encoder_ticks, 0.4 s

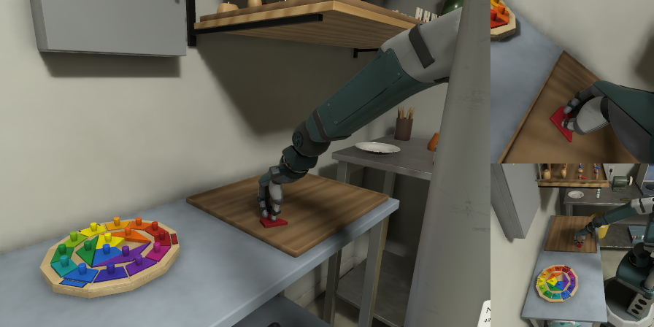R joints -18 -3 129 18 0, 472 146 32, -1 0 -100, 95 30 -1, 8, tips 15 36 125, 24 59 125, 6 58 126. Torso joints 395. Base. Camera -216 356 367, 94 -20 -28, -20 -98 1
1848,2009,3520,2252,2049,8,15,36,125,24,59,125,6,58,126,395,0,0,2048

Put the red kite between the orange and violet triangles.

1848,2009,3520,2252,2049,0,15,42,123,23,56,125,6,56,125,395,0,0,2048
